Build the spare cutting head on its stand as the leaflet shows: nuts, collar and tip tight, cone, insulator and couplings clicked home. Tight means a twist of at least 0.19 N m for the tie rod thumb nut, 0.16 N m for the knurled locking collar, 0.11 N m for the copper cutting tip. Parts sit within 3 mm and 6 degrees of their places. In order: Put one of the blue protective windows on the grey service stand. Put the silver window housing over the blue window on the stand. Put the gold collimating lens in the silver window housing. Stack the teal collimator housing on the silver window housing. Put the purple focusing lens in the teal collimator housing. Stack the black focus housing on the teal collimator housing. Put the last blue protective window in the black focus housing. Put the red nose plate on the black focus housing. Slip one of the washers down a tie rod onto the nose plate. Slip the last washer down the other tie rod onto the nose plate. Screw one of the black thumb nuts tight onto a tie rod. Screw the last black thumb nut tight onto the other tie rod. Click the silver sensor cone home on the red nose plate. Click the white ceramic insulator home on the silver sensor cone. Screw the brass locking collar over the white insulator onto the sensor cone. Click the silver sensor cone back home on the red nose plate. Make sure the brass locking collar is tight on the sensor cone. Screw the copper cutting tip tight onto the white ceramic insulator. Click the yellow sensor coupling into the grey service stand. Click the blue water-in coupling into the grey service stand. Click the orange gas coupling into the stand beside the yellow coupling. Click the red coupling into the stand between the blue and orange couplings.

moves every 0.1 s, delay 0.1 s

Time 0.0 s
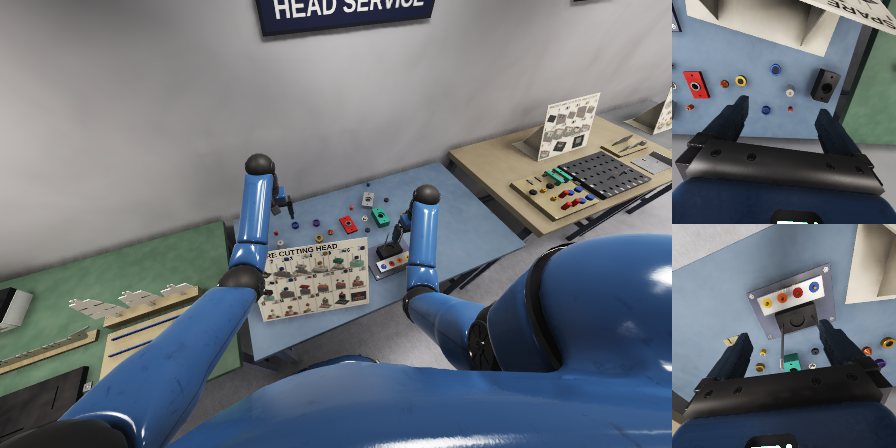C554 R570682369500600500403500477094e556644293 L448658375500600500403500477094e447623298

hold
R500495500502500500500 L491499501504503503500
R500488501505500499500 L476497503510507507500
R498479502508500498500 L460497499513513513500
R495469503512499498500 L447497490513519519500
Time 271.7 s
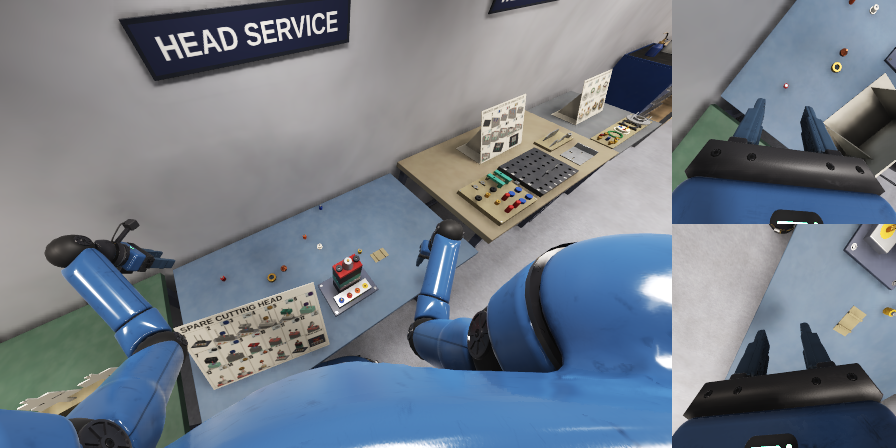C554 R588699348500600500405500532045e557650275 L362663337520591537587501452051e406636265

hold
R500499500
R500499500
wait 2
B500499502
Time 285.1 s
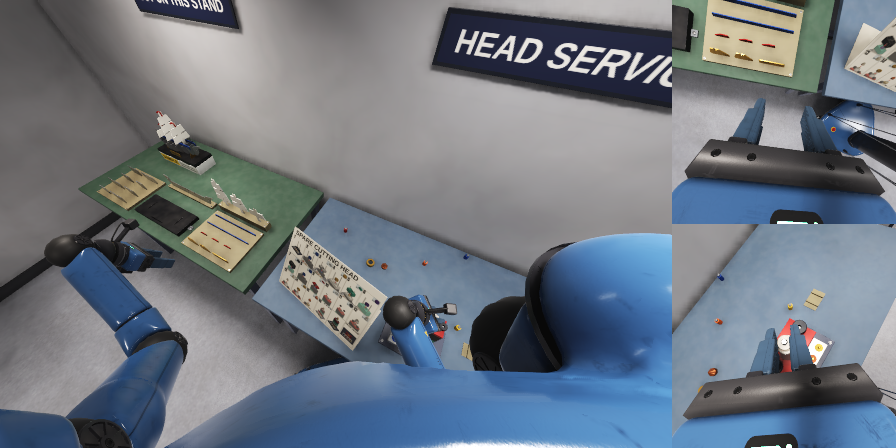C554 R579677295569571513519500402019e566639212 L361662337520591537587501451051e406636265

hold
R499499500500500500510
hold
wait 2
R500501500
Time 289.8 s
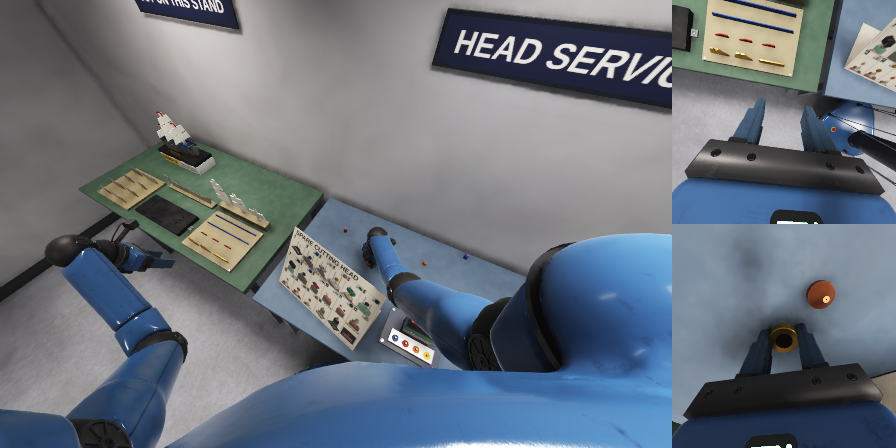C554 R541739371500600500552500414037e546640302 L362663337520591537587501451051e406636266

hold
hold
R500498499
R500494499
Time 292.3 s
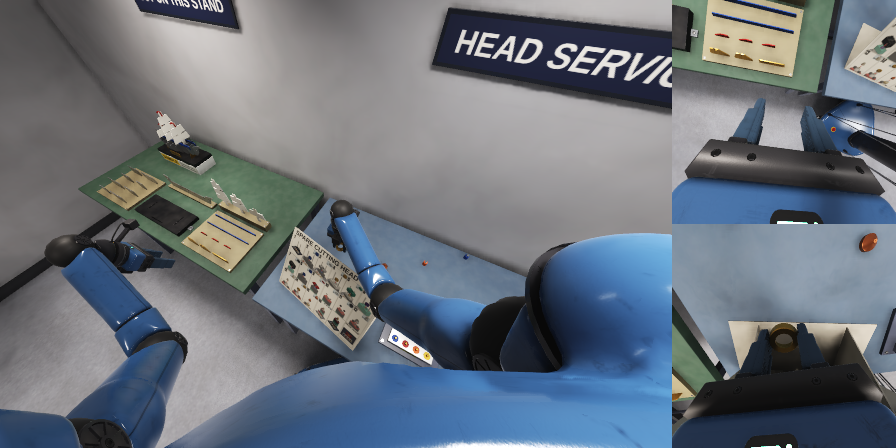C554 R506699369500600500587500451037e535642295 L362663337520591537587501451051e406636265

B500500494
B499500486
B498500478
B498500472
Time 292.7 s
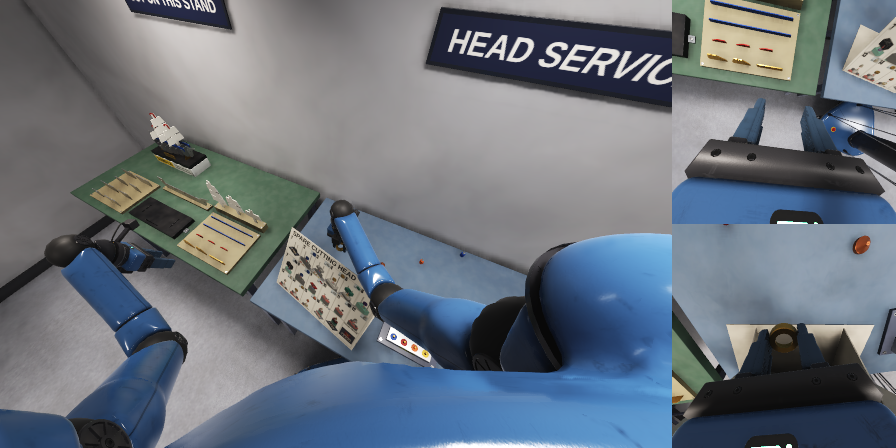C554 R506699369500600500587500451037e535642295 L362663337520591537587500451051e407636265

B498500465
B497500458
B497500452
B497500446
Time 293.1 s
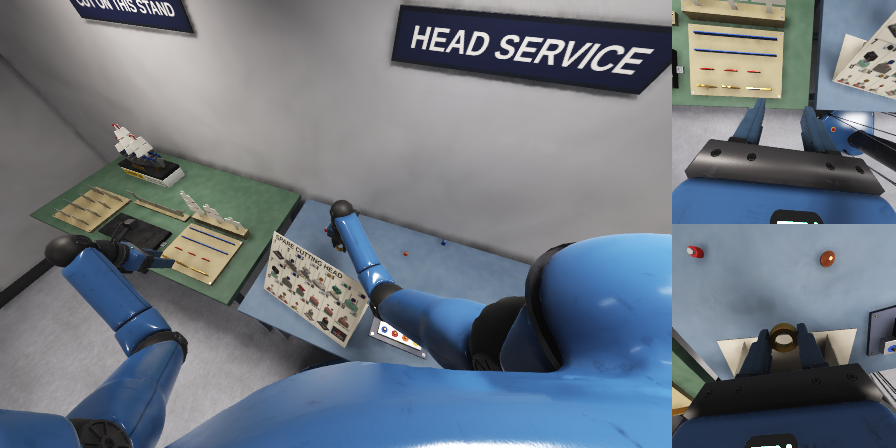C554 R506699369500600500587500451037e535642295 L362663337520591537587501451051e406636265

B496501441
B496501436
B496500431
B495500427
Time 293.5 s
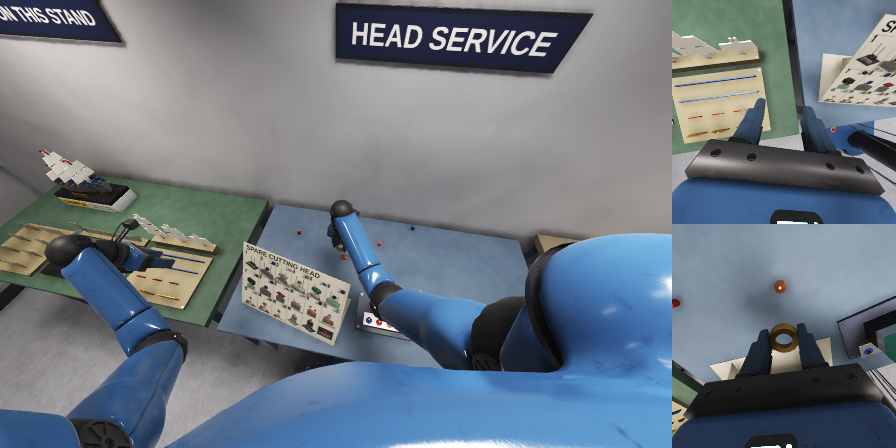C554 R506699369500600500587500451037e535642295 L362663337520591537587500451051e407636265

B495500424
B495500422
B495500420
B495501419
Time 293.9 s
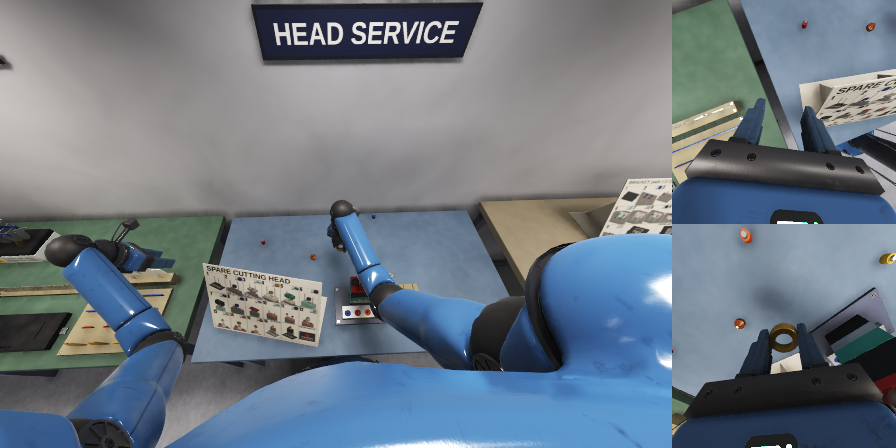C554 R506699369500600500587500451037e535642295 L362663337520591537587500451051e406636265

B495501419
B495501419
B495500419
B495500420
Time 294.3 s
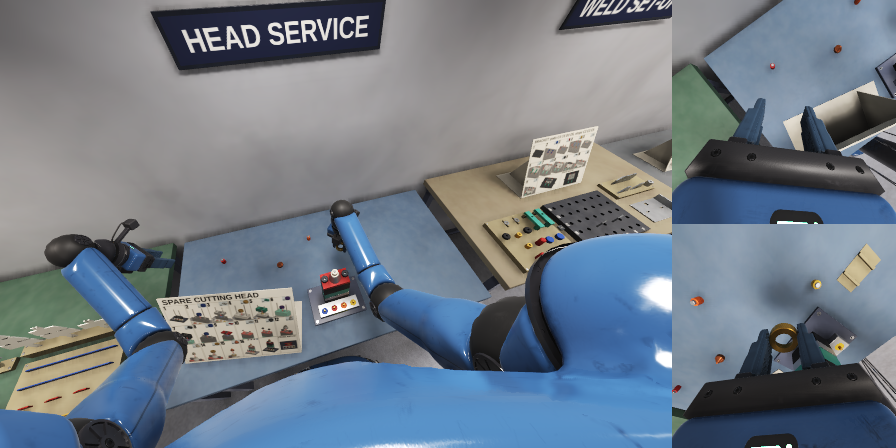C554 R506699369500600500587500451037e535642295 L362663337520591537587500451051e406636265

B495500423
B495501426
B495500430
B496500434
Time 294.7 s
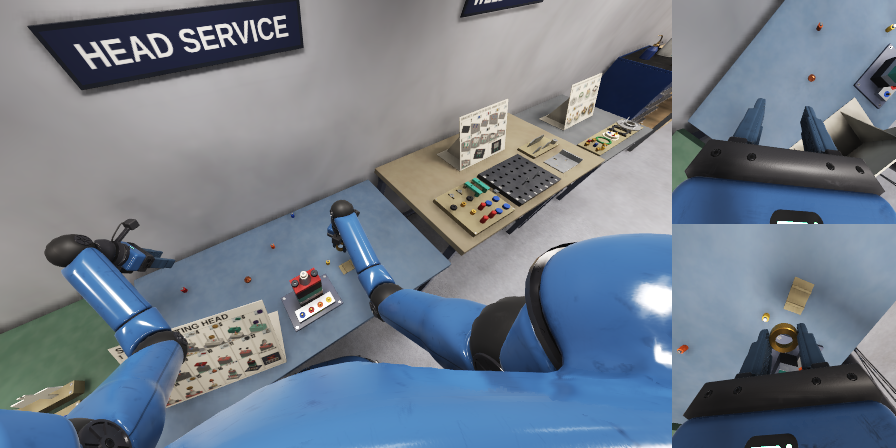C554 R506699369500600500587500451037e535642295 L362663337520591537587501451051e406636265

B496500438
B496501443
B497500448
B497500454
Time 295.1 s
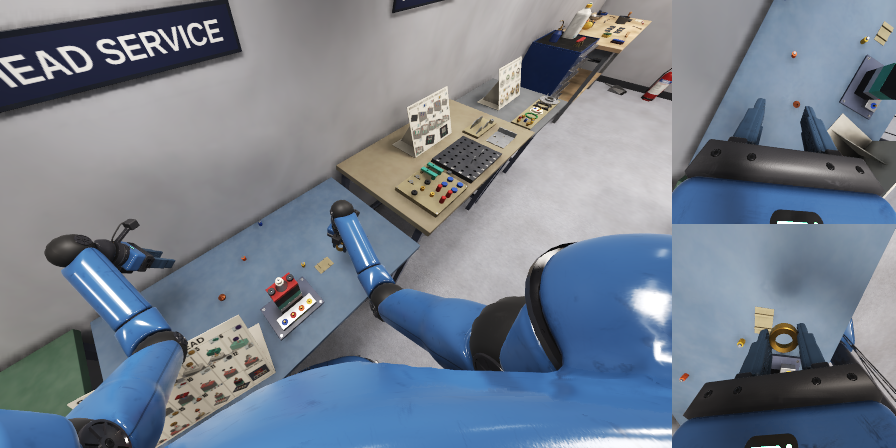C554 R506699369500600500587500451037e535642295 L362663337520591537587501451051e406636265

B497500461
B498500468
B499500475
B499500482
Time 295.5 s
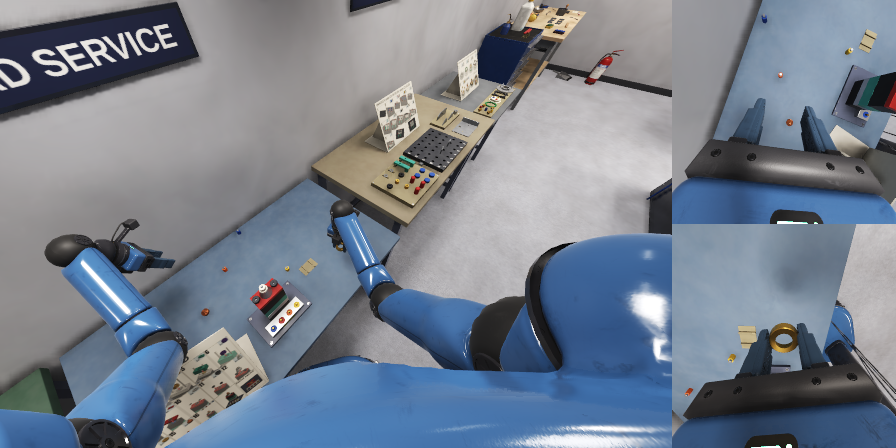C554 R506699369500600500587500451037e534642295 L361663337520591537587501451051e406636265

B499500489
hold
hold
R499498500
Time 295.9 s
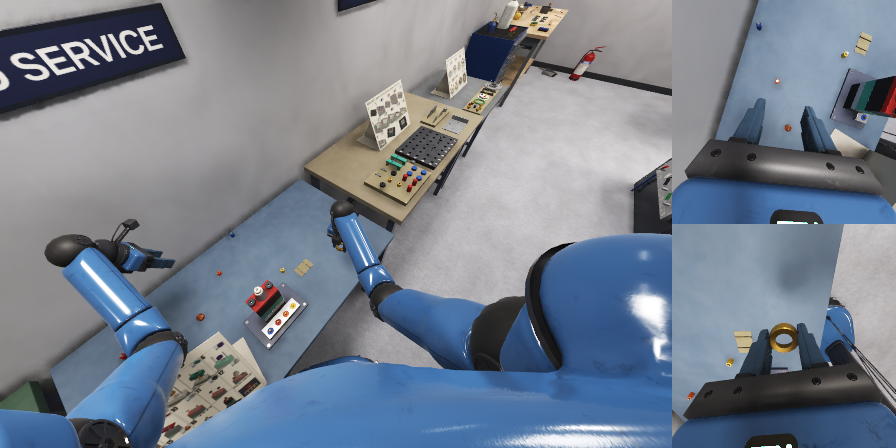C554 R506699369500600500587500451037e535642295 L362663337520591537587501451051e406636265

R496493501500499500500
R491487502500497500500
R482483504500495500500
R471481506500493500500
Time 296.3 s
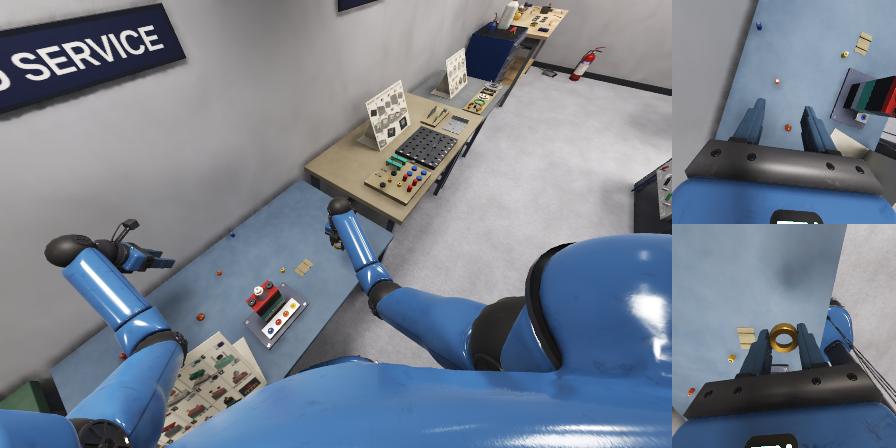C554 R501694370500600500589500455037e532641297 L362663337520591537587501451051e406636265

R459480507500490500500
R451479505500487500500
R447479501500485500500
R446480496500483501500
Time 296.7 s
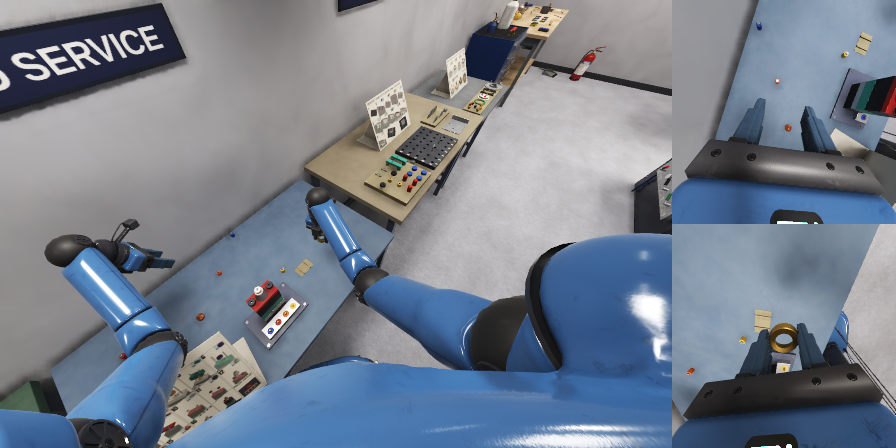C554 R481685372501600500596499473037e521633304 L362663337520591537587501451051e406636265

R447481491500482501500
R448482486501481501500
R450482479501480500500
R452483474500480500500
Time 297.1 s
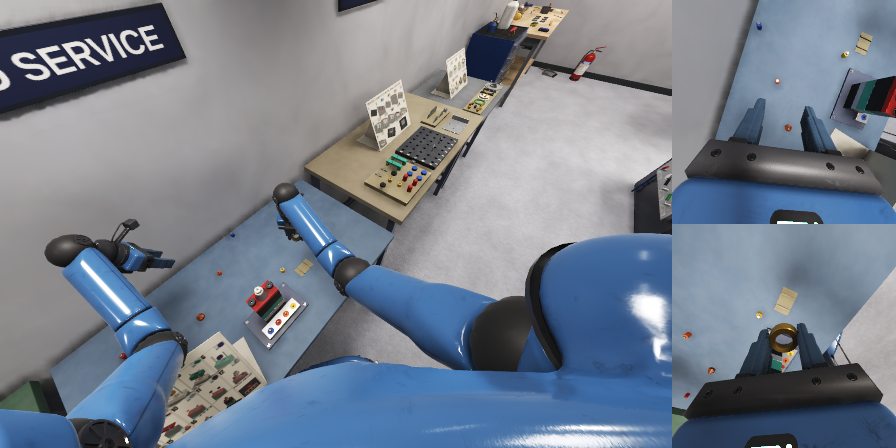C554 R457677366500600501600500503037e509626305 L362663337520591537587501451051e406636265

R456484468500480501500
R461485462500480501500
R466487456500481500500
R471488452500481500500
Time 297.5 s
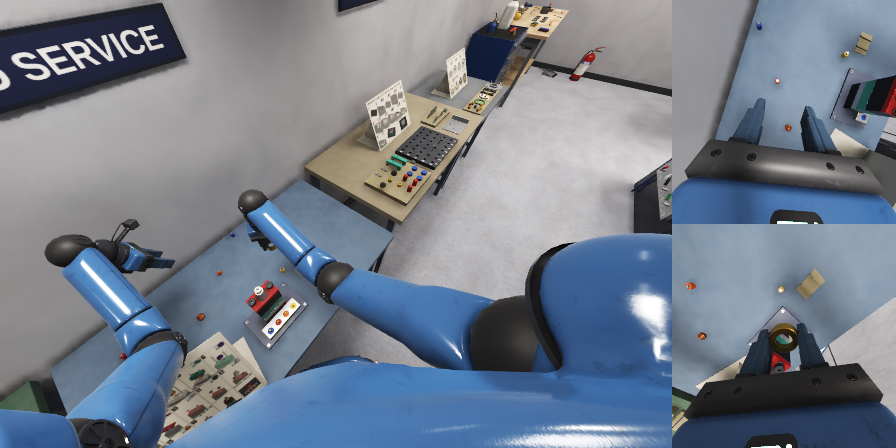C554 R439671350500600501595500533037e500625298 L362663337520591537587501451051e406636265

R476490449500482501500
R481492447500484500500
R487494449500486500500
R492497452499488500500
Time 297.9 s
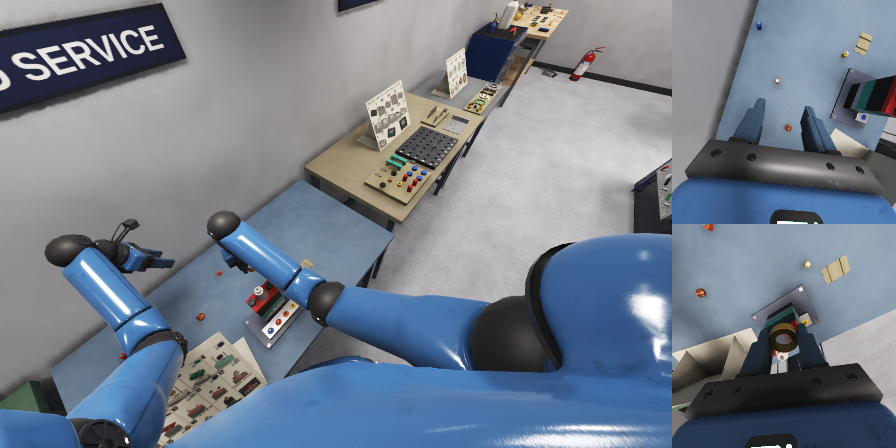C554 R430667327499600502583500555037e498629287 L362663337520591537587501451051e406636265

R496501459499491500500
R498503468500494500500
R500505479500496500500
R501505488499497500500
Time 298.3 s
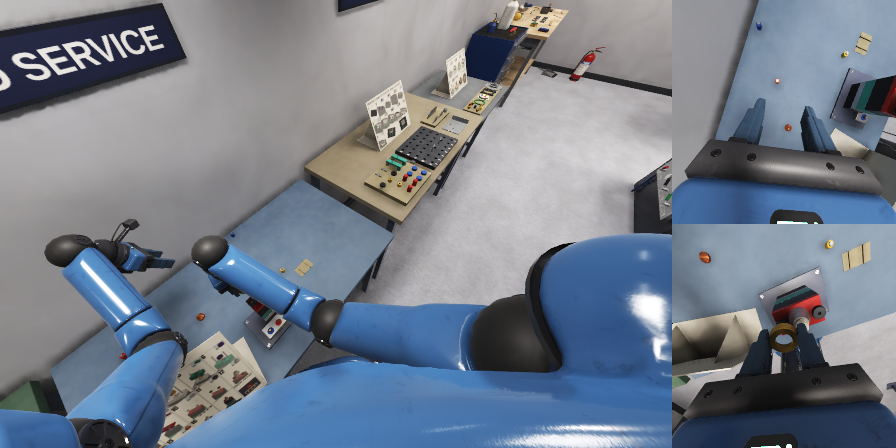C554 R429669312499600501576500565037e499633280 L362663337520591537587501451051e406636266

R501504494
R500502498
hold
hold
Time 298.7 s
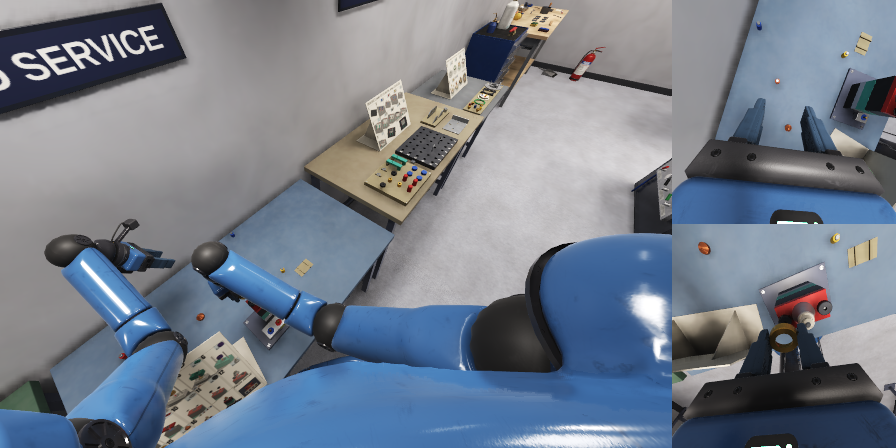C554 R429670311499600500576500565037e500634279 L362663337520591537587501451051e406636265

hold
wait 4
R506500504
R512501509
R515505511501500500500
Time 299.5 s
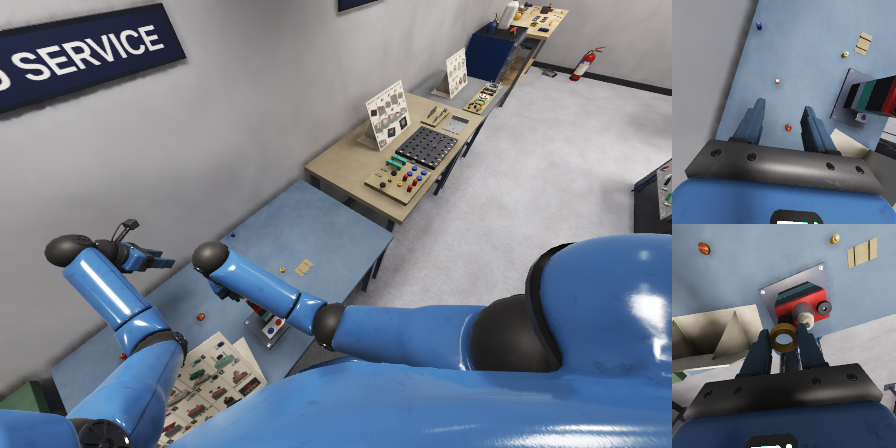C554 R431670313499600501576501565037e501635280 L362663337520591537587501451051e406636265

R515507511
R511506508
R507505505
R503504502
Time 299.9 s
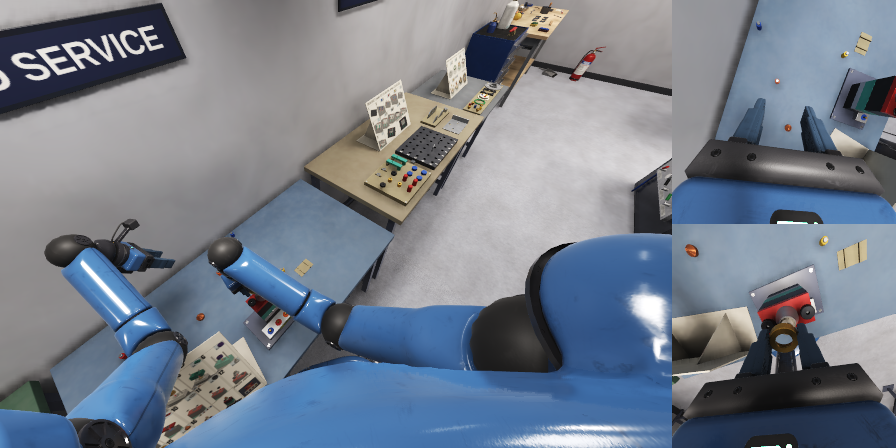C554 R436673317499600501576500565037e505637280 L362663337520591537587501451051e406636265

R500502501
R500503500
R500505500
R500507499
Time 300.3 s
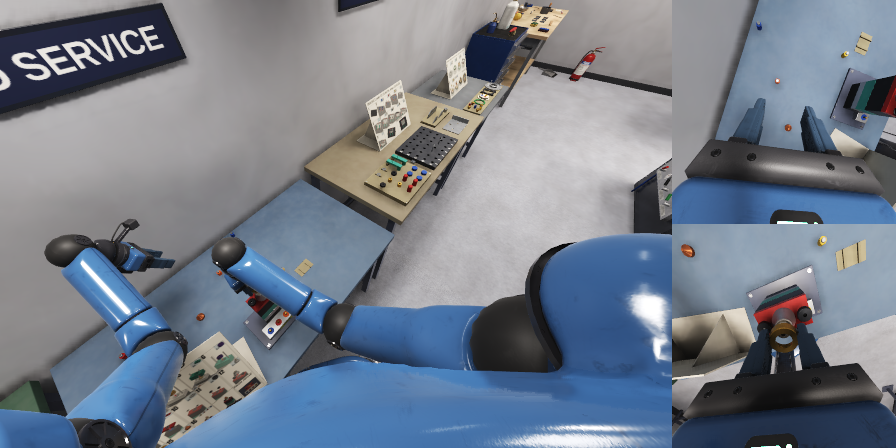C554 R437675317499600501576500565037e506637280 L362663337520591537587501451051e406636265

R500506499
R500506500
R500506500
R501506500
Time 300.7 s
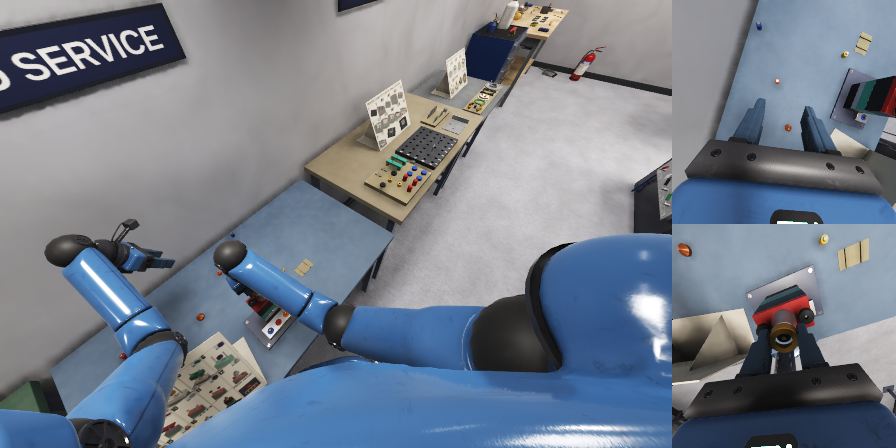C554 R436678317499600501576500565037e506637280 L362663337520591537587501451051e406636265

R501506500
R500507500
R500506499
R501504500
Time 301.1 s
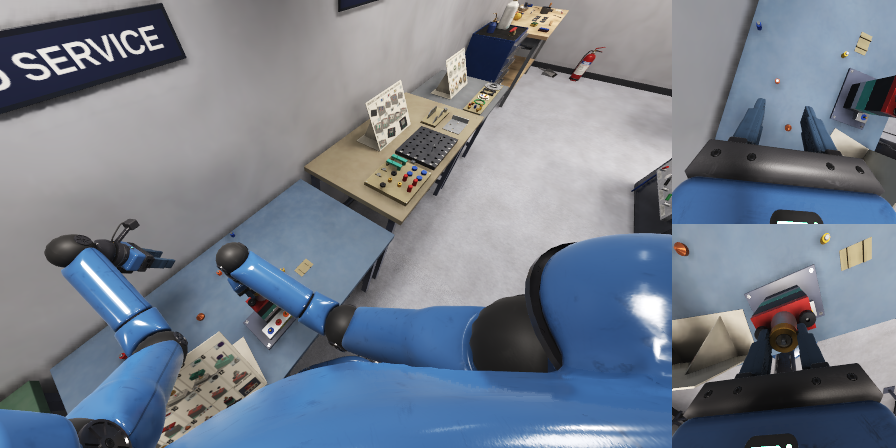C554 R437681317499600501576500565037e506638280 L362663337520591537587501451051e406636265

hold
hold
R500501500500500500507
R500501500500504500500
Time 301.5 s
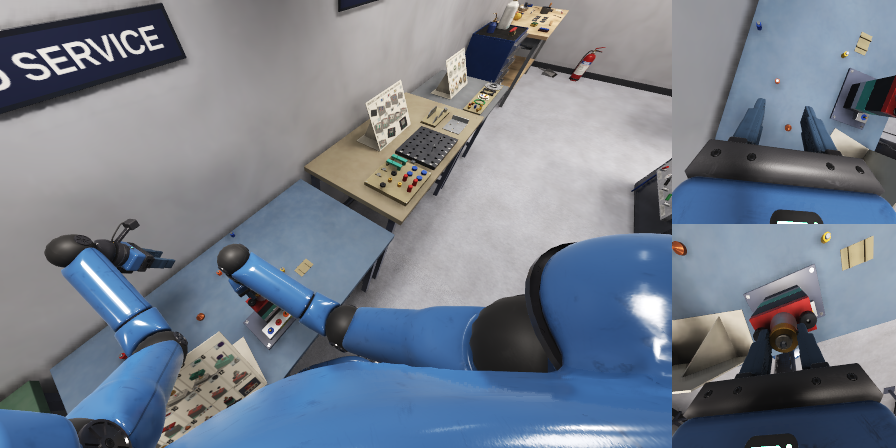C554 R437681317499600501576500565037e507638279 L362663337520591537587501451051e406636265

R500501500500524501500
R500500500500545501500
R501499500499554501500
R501499501499556501507
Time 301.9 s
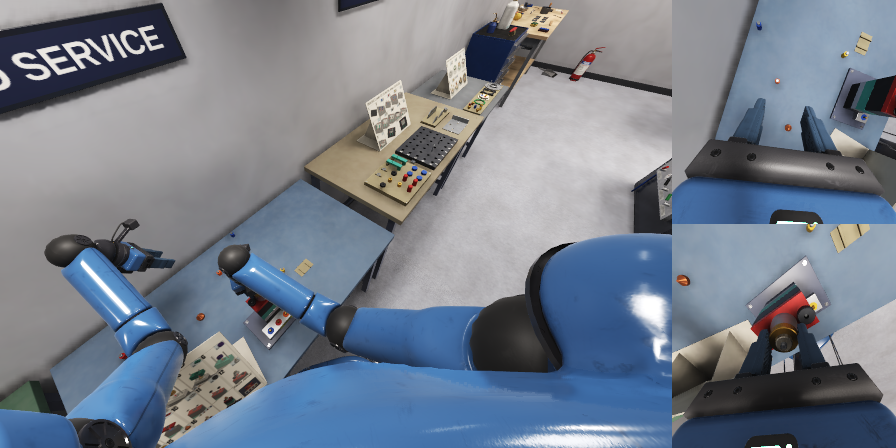C554 R437682317499600502597501524037e507638279 L362663337520591537587501451051e406636265

R502499501499556501500
R502499500499556501500
R502499500499557501500
R502499500499556501500
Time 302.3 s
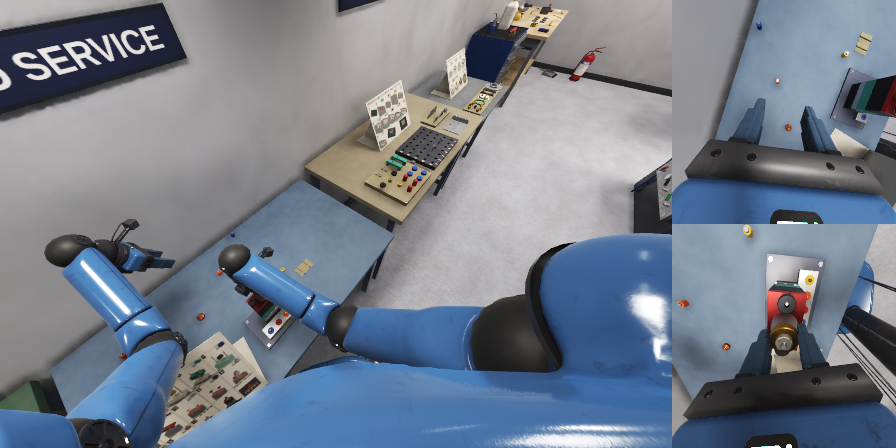C554 R437682317499600501581502442037e507638279 L362663337520591537587500451051e407636265

R502499499499556500500
R501499499499556500500
R500500499500556501500
R500500499500556501500
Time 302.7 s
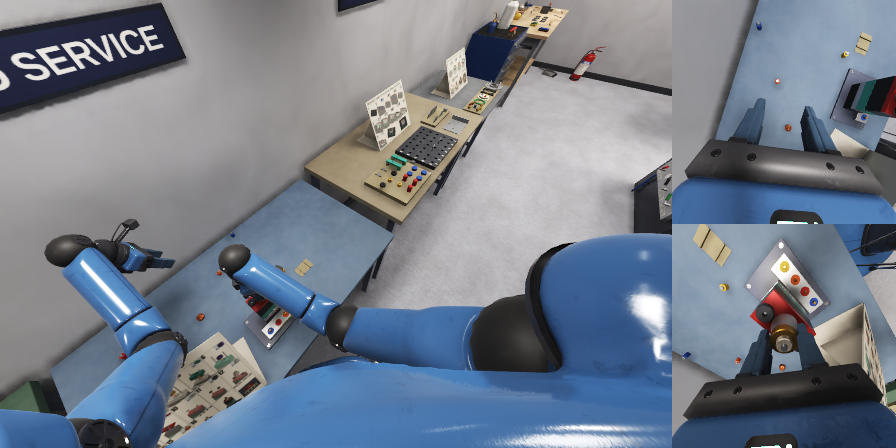C554 R437682317499600501508501400036e507638279 L362663337520591537587501451051e406636265

R500500499499556501500
R500500499499556501500
R500500500499556501500
R500500500499556501500
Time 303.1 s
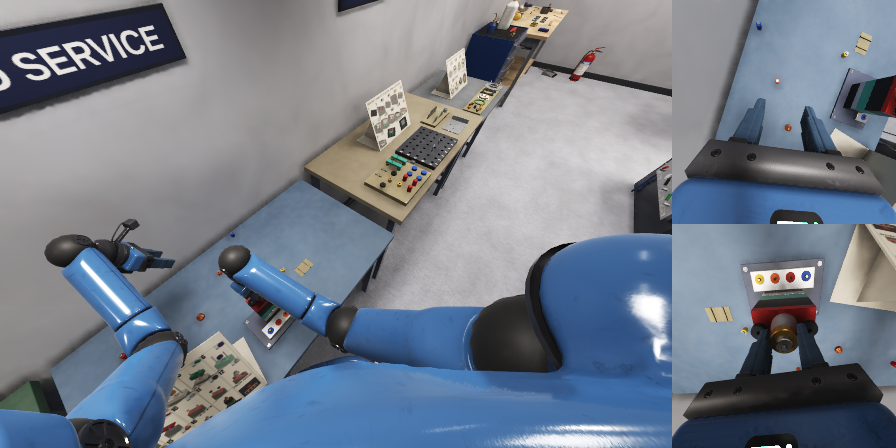C554 R437682316499600501430500429036e507638279 L362663337520591537587501451051e406636265

R500499500499556501500
R500499500499557501500
R500499501499557501500
R500499501499556501500
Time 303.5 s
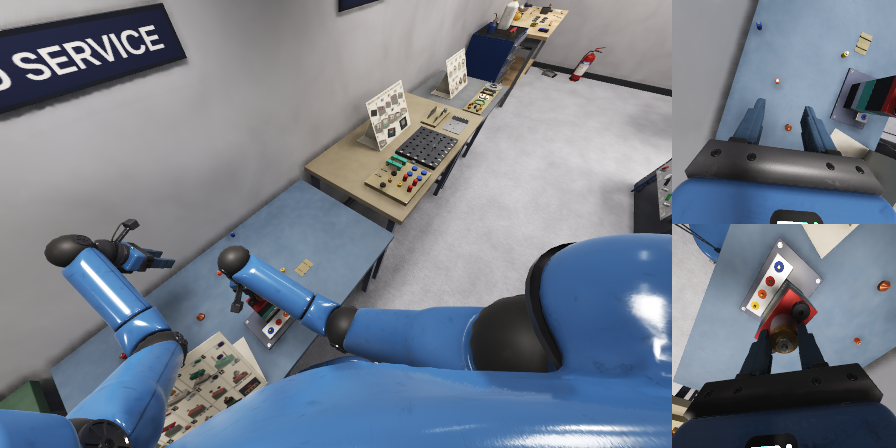C554 R437682316499600501402499518036e507638279 L362663337520591537587500451051e407636265

R501500501500556501500
R501500501500556501500
R501500501500556501500
R501500501500556501500
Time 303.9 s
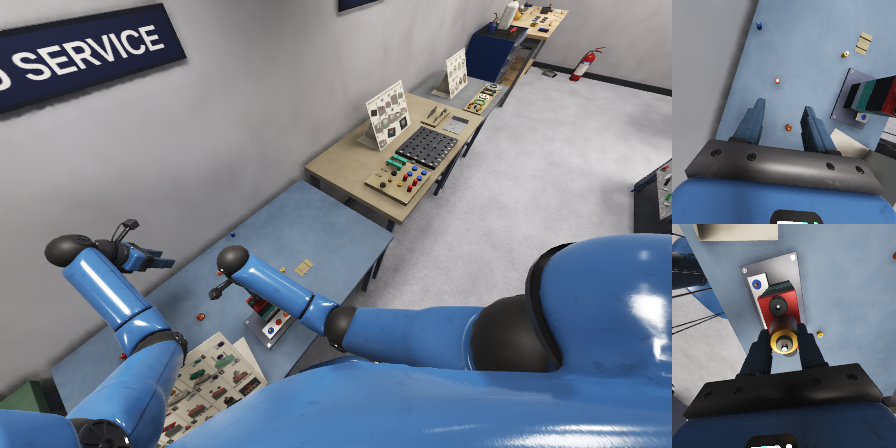C554 R436682317499600501441499580036e507638279 L362663337520591537587501451051e407636265

R502500501500556501500
R502500501499553501500
R502500500500533500500
R502500500500511500500
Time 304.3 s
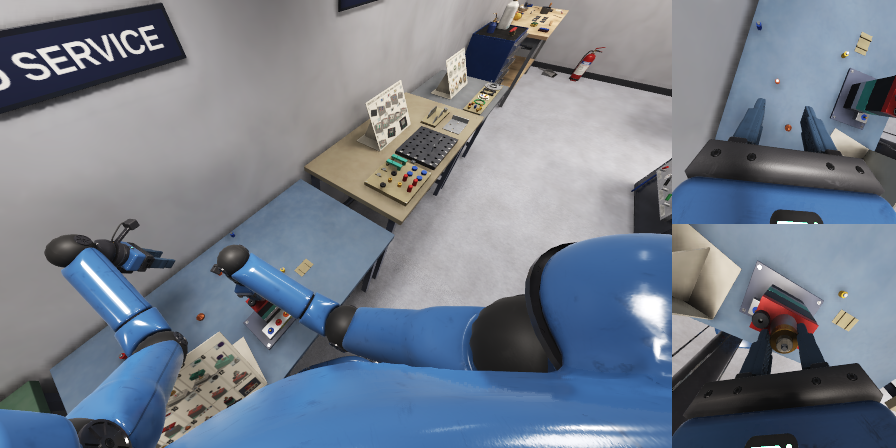C554 R436682317498600501516499599036e507638279 L362663337520591537587501451051e407636265

hold
hold
R502500499500500499510
hold
hold
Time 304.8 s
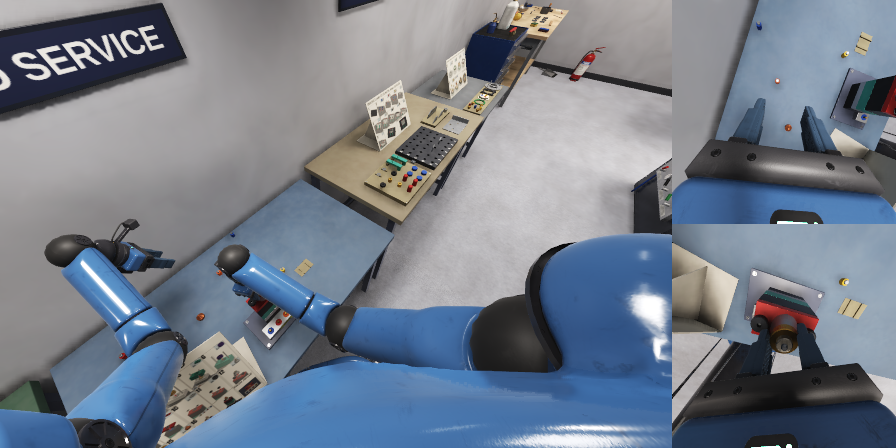C554 R436682317499600501520499598036e507638279 L362663337520591537587501451051e407636265

R502500499500499500500
hold
hold
R500499500500487500500
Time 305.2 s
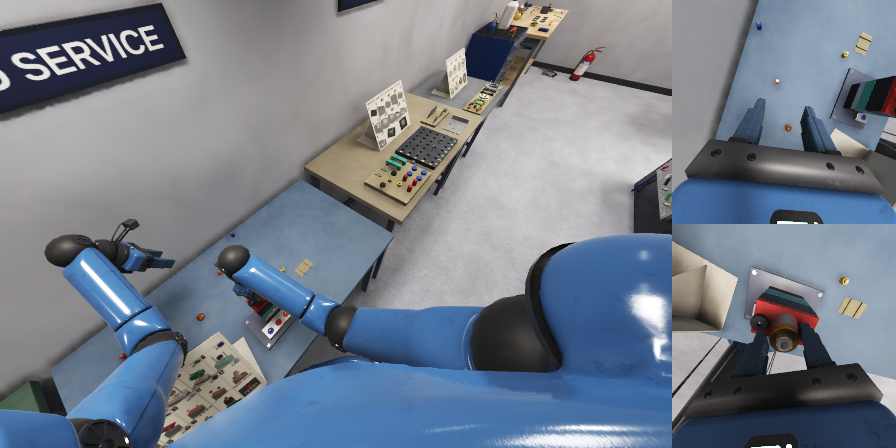C554 R436682317499600501520499598046e507638279 L362663337520591537587501451051e406636265

R500499500501465499500
R500499500501450499500
R500499500501445499500
R500499500501445499500
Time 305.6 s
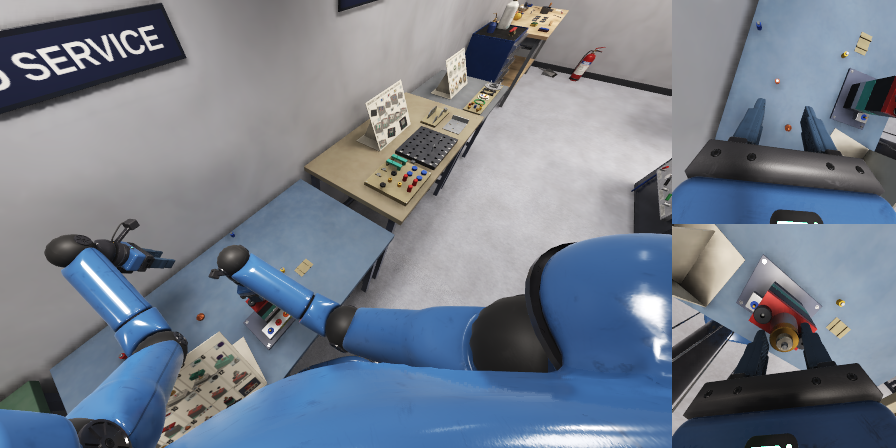C554 R437682317499600501464498593046e507638279 L362663337520591537587501451051e406636265

R501499500500445499500
R501499500500446499500
R500499500501445500500
R500499500501445500500
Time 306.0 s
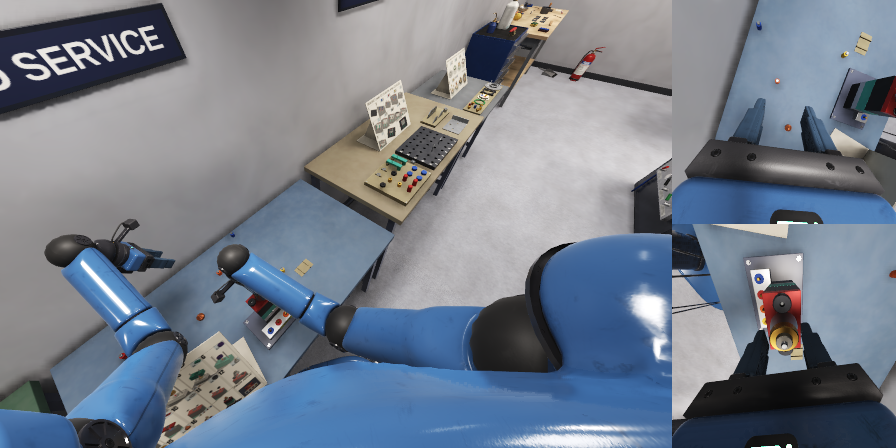C554 R437682317499600501406498535046e507638279 L362663337520591537587501451051e406636265

R500499500501445499500
R500499500501445499500
R500499499500445499500
R501499499500445499500
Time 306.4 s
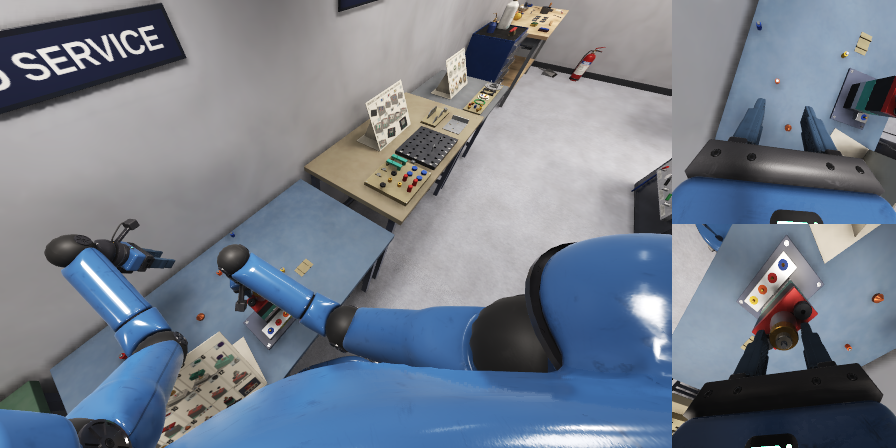C554 R436681317498600502412499453046e507638279 L362663337520591537587501451051e406636265

R501499500501445499500
R501499500501446499500
R500499500501446499500
R500499500501445499500
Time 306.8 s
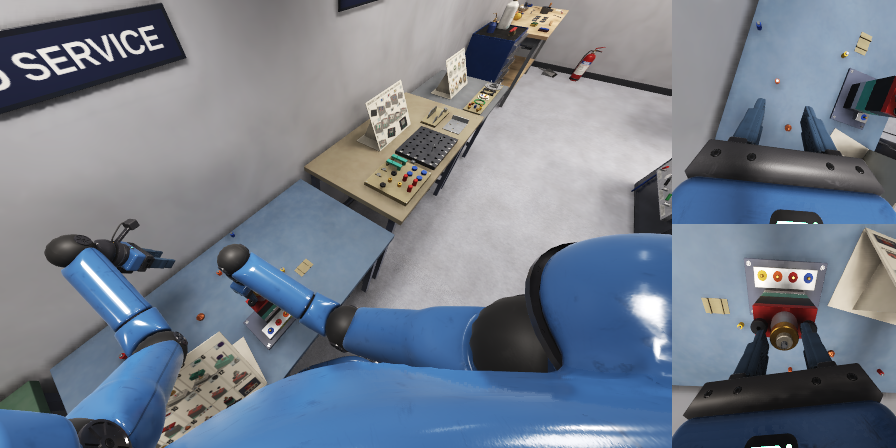C554 R437681317499600501476501403046e507638279 L362663337520591537587501451051e406636265

R500499499501445499500
R500499499501445499500
R501499500500445499500
R501499500500445499500
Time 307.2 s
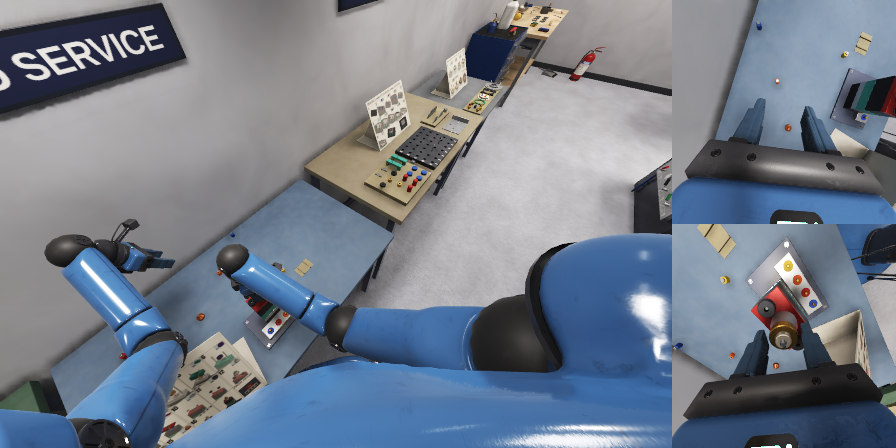C554 R437681317499600502557502418046e507638279 L362663337520591537587501451051e406636265

R500499500501445500500
R500499500501445500500
R501499500501445499500
R500499500501445499500
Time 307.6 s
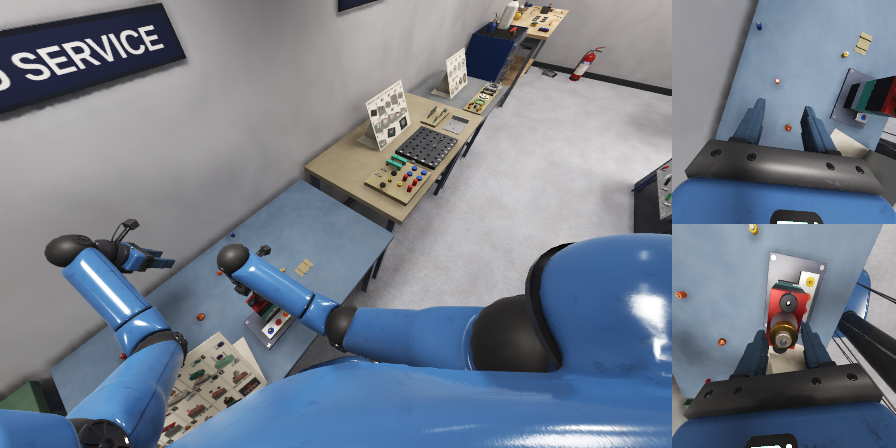C554 R437680317499600501599501489046e507638279 L362663337520591537587501451051e406636265

R500499499501445499500
R500499500500458500497
R500500500500481500500
hold
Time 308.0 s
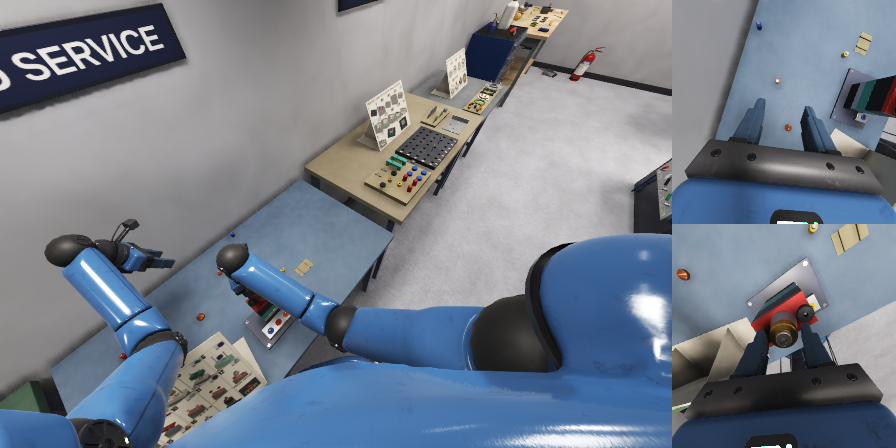C554 R437680317499600501584501554045e507638279 L362663337520591537587501451051e406636265

R501500500500500500497
R501500500500500500500
R500500499500500500497
hold
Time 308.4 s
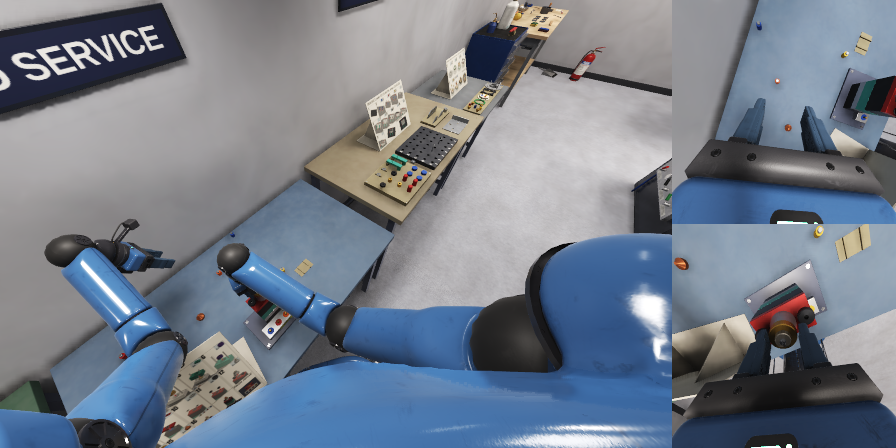C554 R437680317499600501583500556038e507638279 L362663337520591537587501451051e406636265

R501499500500500500497
hold
hold
R501499500500513500500
R501499500499535500500
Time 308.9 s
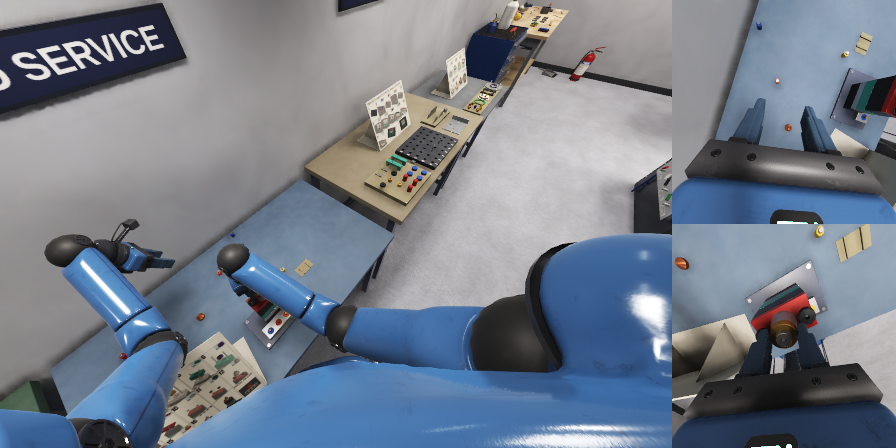C554 R437680317499600501587500549037e507638279 L362663337520591537587501451051e406636265

R501499500499550501500
R501500500500555501500
R501500500499555500500
R501500500499555501500
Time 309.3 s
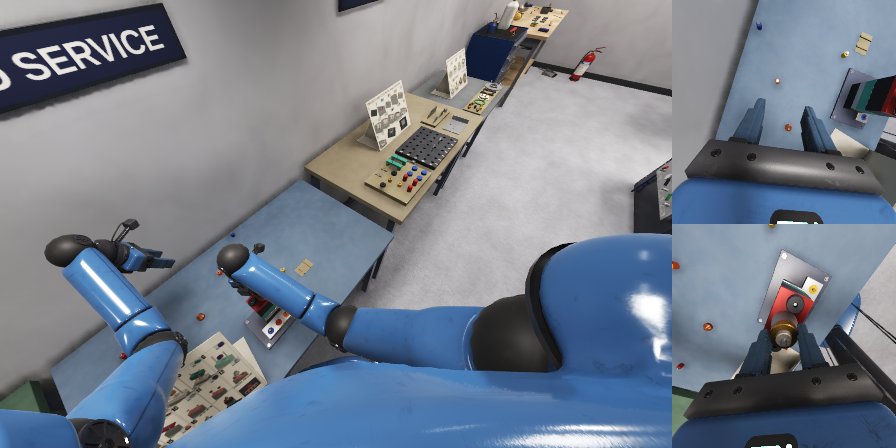C554 R437680317499600501592502462037e507638279 L362663337520591537587501451051e406636265

R501500500499555501500
R501500500499555500500
R502500500499555500500
R502500500499555500500
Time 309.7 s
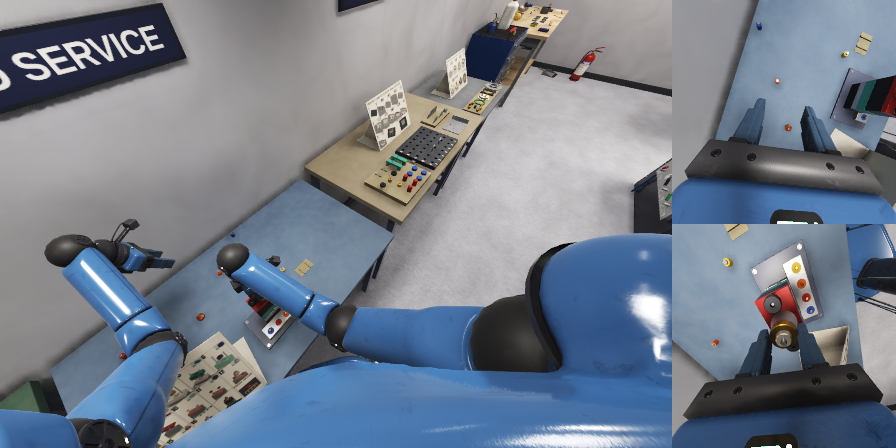C554 R437680317499600501542502409038e507638279 L362663337520591537587501451051e406636265

R502500500499555500500
R502500500500555501500
R501500500500555501500
R501500499499555500500
